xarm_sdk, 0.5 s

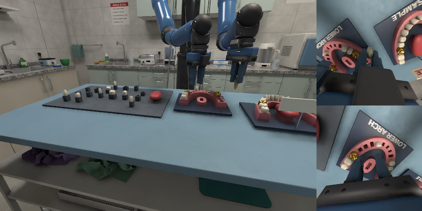R 542 75 998, 0 0 -100, -67 74 0, 33. L 565 232 1020, 0 0 -100, 69 72 1, 17. Base. Camera 1211 57 1151, -90 -21 -38, -23 97 0
right.set_servo_cartesian([542.5, 75.0, 997.9, 179.9, 0.1, -137.9])
right.set_gripper_position(301)
left.set_servo_cartesian([565.4, 231.8, 1020.2, 179.7, 0.0, 136.5])
left.set_gripper_position(155)
base.move(0.0, 0.0, 0.0)

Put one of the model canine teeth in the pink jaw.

right.set_servo_cartesian([570.1, -71.2, 997.3, 180.0, 0.1, -120.4])
left.set_servo_cartesian([528.9, 96.5, 1020.0, 180.0, 0.1, 136.4])
left.set_gripper_position(0)
base.move(-0.1, 0.0, 0.0)
